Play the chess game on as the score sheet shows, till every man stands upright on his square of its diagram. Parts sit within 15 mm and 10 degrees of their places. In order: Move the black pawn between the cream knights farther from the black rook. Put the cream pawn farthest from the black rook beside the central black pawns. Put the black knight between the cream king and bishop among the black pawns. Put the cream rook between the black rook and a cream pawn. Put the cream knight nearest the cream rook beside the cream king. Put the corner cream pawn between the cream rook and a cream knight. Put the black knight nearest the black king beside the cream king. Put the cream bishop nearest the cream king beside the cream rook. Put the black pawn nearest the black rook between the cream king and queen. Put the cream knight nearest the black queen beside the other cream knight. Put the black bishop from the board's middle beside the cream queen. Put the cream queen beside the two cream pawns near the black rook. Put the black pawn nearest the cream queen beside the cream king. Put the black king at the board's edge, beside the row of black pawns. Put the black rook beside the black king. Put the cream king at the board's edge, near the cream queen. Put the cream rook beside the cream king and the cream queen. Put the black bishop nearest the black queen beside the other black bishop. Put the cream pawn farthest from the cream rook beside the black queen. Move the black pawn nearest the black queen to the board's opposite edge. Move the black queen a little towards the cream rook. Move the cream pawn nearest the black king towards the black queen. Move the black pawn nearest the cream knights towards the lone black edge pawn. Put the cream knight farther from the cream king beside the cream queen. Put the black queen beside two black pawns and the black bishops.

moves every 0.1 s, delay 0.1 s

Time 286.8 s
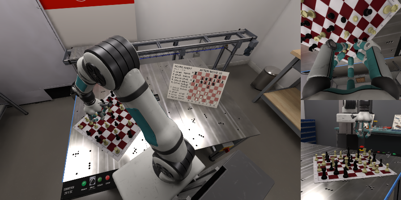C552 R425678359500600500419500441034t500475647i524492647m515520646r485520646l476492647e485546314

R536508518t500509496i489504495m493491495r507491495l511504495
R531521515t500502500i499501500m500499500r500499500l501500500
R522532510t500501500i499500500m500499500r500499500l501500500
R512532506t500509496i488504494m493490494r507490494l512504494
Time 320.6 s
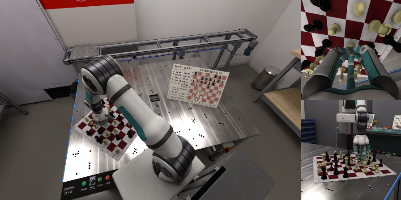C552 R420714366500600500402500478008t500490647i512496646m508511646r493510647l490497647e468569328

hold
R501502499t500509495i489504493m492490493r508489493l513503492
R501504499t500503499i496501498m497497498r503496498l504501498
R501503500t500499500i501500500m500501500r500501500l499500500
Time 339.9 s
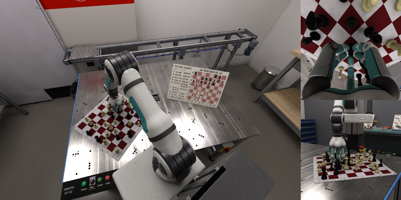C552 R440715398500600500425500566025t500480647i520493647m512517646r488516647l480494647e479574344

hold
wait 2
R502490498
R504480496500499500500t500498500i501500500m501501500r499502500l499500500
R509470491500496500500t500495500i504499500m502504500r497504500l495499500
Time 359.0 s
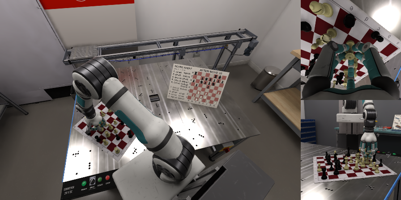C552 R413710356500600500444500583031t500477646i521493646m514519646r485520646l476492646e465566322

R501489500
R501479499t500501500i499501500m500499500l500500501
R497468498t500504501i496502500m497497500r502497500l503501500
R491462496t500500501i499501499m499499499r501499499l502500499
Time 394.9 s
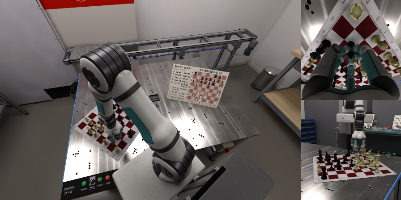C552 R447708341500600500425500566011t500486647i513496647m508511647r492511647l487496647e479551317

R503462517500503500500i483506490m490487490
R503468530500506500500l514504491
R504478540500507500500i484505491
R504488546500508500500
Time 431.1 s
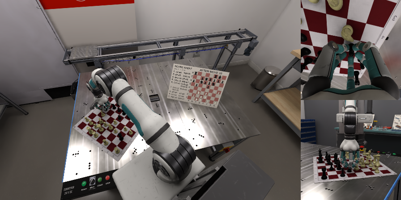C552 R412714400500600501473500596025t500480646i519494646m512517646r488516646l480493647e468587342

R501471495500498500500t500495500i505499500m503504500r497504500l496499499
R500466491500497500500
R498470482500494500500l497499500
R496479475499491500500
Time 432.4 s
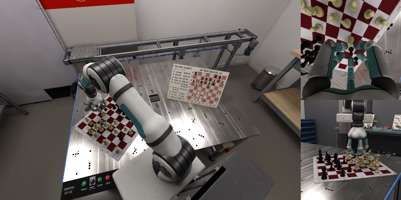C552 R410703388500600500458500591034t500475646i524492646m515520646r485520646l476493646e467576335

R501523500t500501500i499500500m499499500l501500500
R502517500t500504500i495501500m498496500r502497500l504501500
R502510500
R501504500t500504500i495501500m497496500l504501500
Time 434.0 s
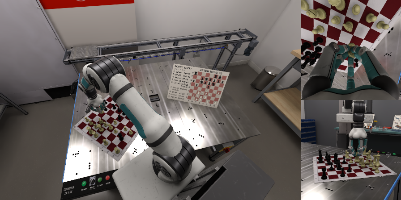C552 R412695383500600501454499589018t500483646i510497647m510512646r488515646l487496646e472565329

R516473459499487500500t500509495m491488492r510489492
R518485454500486499500m491489492
R518493451500485499500t500508496
R518500452499485500500r510491493
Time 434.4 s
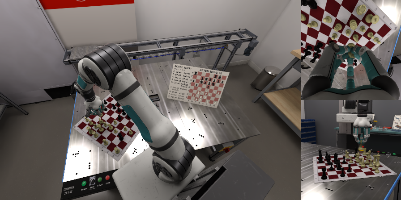C552 R418685365500600501437499578016t500484645i509497646m509511646r488513645l488497646e478552317

R516516461499488500500m490490492l514503492
R511532472499492500500
R506543485499496500500
R503547495500498500500
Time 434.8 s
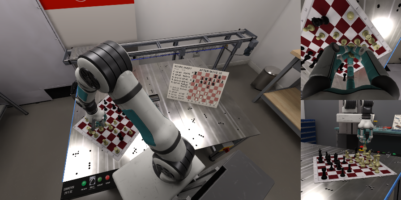C552 R424695350500600500425500567016t500484645i509497646m509511646r488513645l488497646e475553316

R502540500
R502529500
R502514499
hold
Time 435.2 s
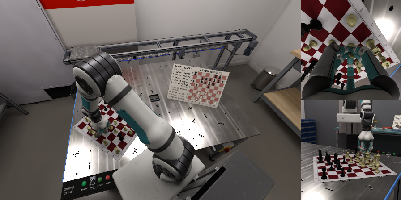C552 R424711349500600500425500566016t500484645i509497646m509511646r488513645l488497646e468561320

R501499500
Ri485504491m489490492r511492494l514502492
R501499500
hold
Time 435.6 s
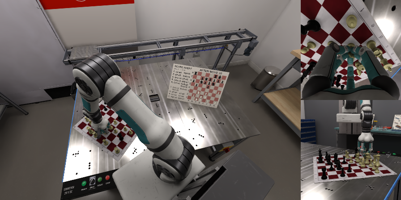C552 R424712349500600501425500566016t500484645i509497646m509511646r488513646l488497646e468561320

R502499498
R502501495
R502502494t500504498i492502495m494495496r506496496l507501496
R502503497t500501500i499500500m500499500r500499500l501500500
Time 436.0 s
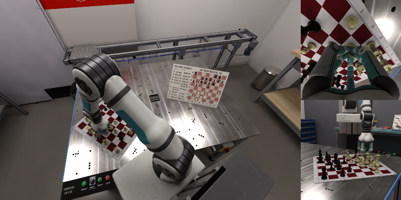C552 R424712348500600501425500566016t500484645i509497646m509511646r488513646l488496646e468561319

Rt500499500i501500500m500501500r500501500l499500500
Rm500501500r500501500
Rt500499499i501500499m500501499l499499499
Rt500498500r500501500
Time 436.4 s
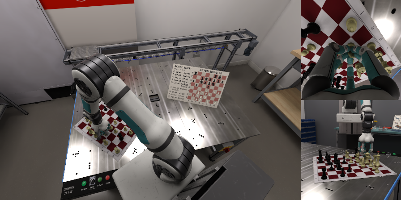C552 R424713347500600501425500566019t500483645i511497647m511513646r487515646l486496646e468562319

R501500499t500494500i505498500m503504500r498504500l495498500
Rt500492501i511496500m505508500r496508500l490496501
Ri512495500r496509500l491497501
Rt500497501m502505501r498504500
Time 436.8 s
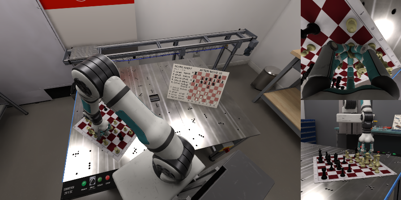C552 R424713347500600501425500566030t500477646i517495646m513517646r485519646l481494646e468562319

Rr500500501
R502493500r502498500
R503484499
R508472498m500499500
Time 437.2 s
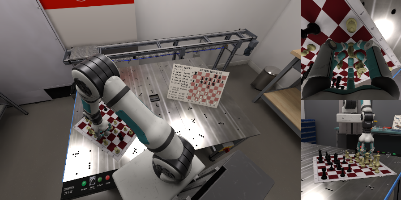C552 R425711347500600501425500566035t500475646i524492646m515521647r484521647l477493647e469560318

R514463496r501499500
R524462494
R534469491
R541481490
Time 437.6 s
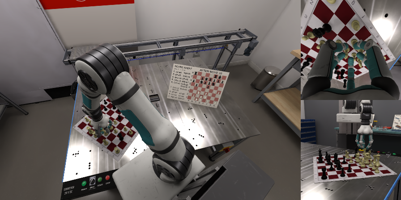C552 R432696345500600501425499566034t500475646i524492646m515520647r485520647l476493647e481547312

R545494489
R541502489
R531506491
R519505495
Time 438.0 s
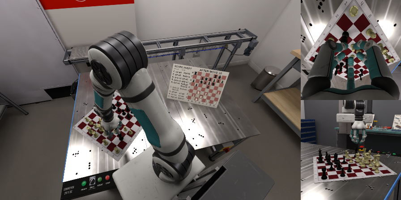C552 R449694341499600501425499566034t500475647i524492646m515520647r486520647l476493647e489542311

R508502498
hold
hold
R502512500
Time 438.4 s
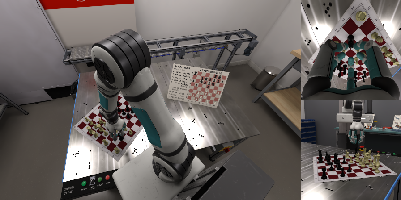C552 R453696340500600501425499566033t500475647i524492646m515520647r486520647l476493647e489542311

R502524500
R501526501
R501523500t500502500i499501500m499499500r501499500l502500500
R501517500t500505500i496502500m497496500r503496500l505501500
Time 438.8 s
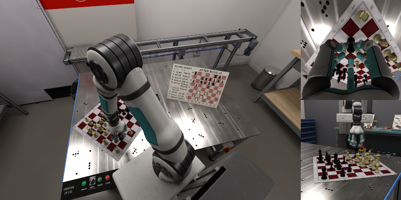C552 R453705340500600500425500566033t500475646i524492646m515520647r486520647l476493647e482549317

R501510500
R501504500t500505500i496501500m497496500r503496500l505502500
Rt500505500i496501500m497496500r503496500l505502500
Rt500505500i496501500m497496500r503496500l505502500
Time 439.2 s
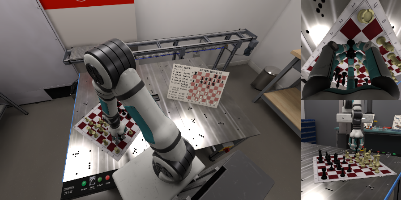C552 R453709340500600500425500566023t500481647i520494646m512516647r488516647l481494647e480551318

Rt500505500i496501500m497496500r503496500l505502500
Rt500505500i495501500m496496500r503495500l505502500
Rt500505500i495501500m496496500r503495500l505502500
R501497500t500500499i495502500m499499500r502497500l502500500
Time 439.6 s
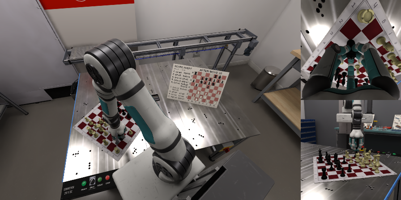C552 R453709340500600501425500566013t500486647i515495647m509512648r491512647l486496647e480551318

R501488502t500500499i497501500r500499499l501500499
R501477506500501500500t500506497i494502496m495493495r505493495l508503495
R500468517500502500500t500511495i489504493m491488492r508489492l514505492
R499464528500503500500t500513493i485505490m489485489r511485489l518506489
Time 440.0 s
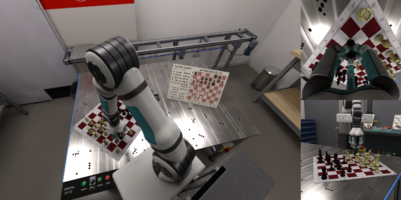C552 R453703342500600501425500567012t500486647i514495647m508512647r492511647l487496647e486546315

R498467538500504500500t500512494
R497474545500505500500t500511494l516505490
R497482549500506500500r510486490
R497488551500506500500
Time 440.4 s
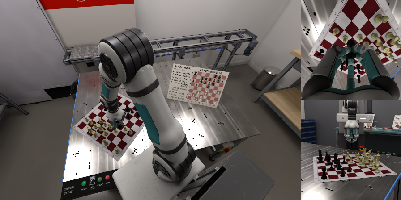C552 R451690360500600500430499571010t500488646i513496646m508511647r492511647l488496647e492544318

R497493552500506500500
R497497552500506500500
R497499552501506500500
R497501552501505500500
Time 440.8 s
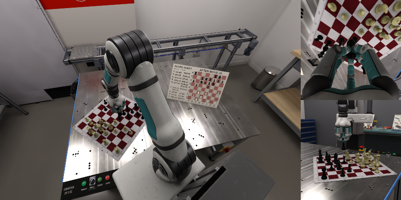C552 R449687383500600500437500578010t500488646i513496646m508511647r492511647l488496647e491551329

R497508550501505500500
R497517546501505500500
R498530535500504500500
R499539523501503500500
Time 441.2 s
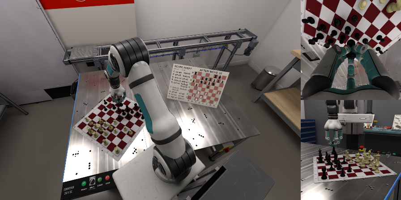C552 R447693404500600500443500582010t500488646i513496646m508511647r492511647l488496647e487564341

R500537511
R501528503
R501515499
hold
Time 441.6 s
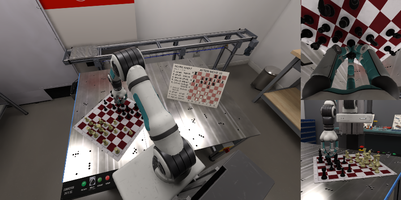C552 R447708408501600500445500583010t500488646i513496646m508511647r492511647l488496647e485573347

hold
hold
R501502499t500508496i489504494m492489493r507489493l512505493
R501504499t500503499i496501498m497496498r503496498l504502498
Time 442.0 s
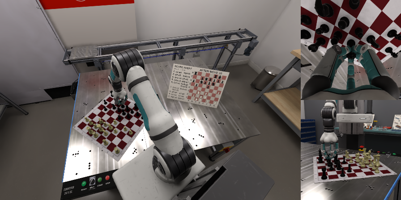C552 R447708408500600501444500583010t500488646i513496646m508511647r492511647l488496647e485573347

R501503500t500499500i501500500m500501500r500501500l499500500
hold
Rt500499499m500501499r500501499
Ri501500499m501501499r499501499l499500499
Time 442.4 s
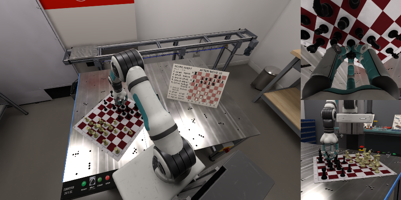C552 R447709408500600501444500583014t500486647i515495647m509513647r492512647l486496647e484574347

Rt500497500i503499500m502502500r498502500l497499500
Rt500493500i507498500m504505500r495506500l492497500
Rt500489500i511497500m506507500r494507500l489496500
R501499499t500492500i508498500m504506500l492497500
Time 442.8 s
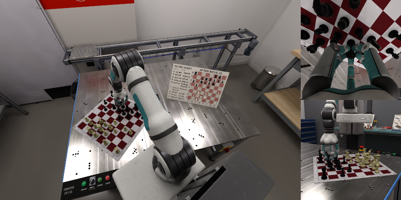C552 R447710408500600501444500583025t500480646i520493646m512517647r488517647l481494647e484574347

Ri504499500
hold
R501494500
R501485500
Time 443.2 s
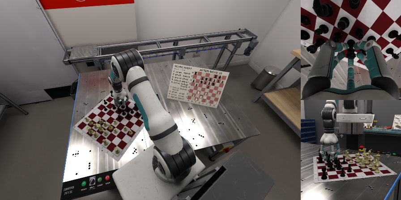C552 R447709408500600501444500583034t500475647i524492646m514520647r485520647l476492647e485573347

R501473499
R502462498
R505456493t500496500i503499501m502503500r498503500l497499500
R510456486t500493500i506498501m504505500r496506500l494498500
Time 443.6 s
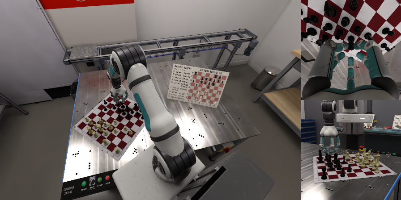C552 R448694407500600501444499583035t500475647i524492646m515521647r485520647l476492647e488563341

R514459479499500500500t500490500i509497501m506508500r494508500l491497500
R517462474t500491500i509497500m506507500r495508500l491497500
R518465471
R518469471r498503500
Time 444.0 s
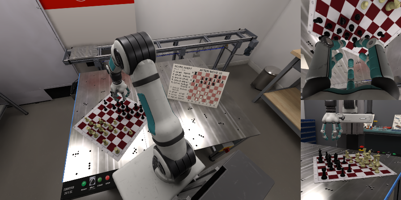C552 R454677396500600501444499583055t500464647i533489647m521528647r479529647l467489647e496549329

R516474474
R514480479
R510487486
R505494494
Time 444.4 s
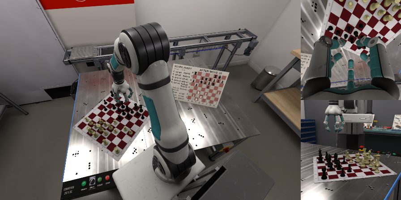C552 R459668388500600501444499583057t500463647i535489647m522529647r478530647l465489647e501541320

hold
hold
hold
hold
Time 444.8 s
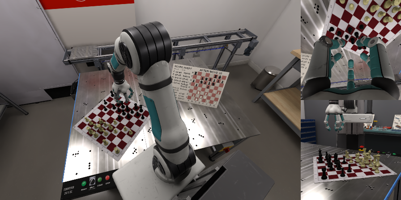C552 R460668387500600500444500583057t500463647i535489647m522529647r478530647l465489647e502541319

hold
hold
hold
hold
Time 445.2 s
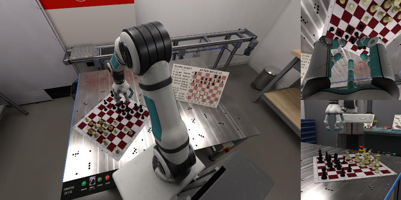C552 R460668387500600500444500583057t500463647i535489647m522529647r478530647l465489647e502541320

hold
hold
hold
hold
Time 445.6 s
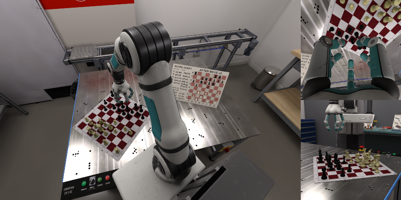C552 R460668387500600500444500583057t500463647i535489647m522529647r478530647l465489647e502541320

done
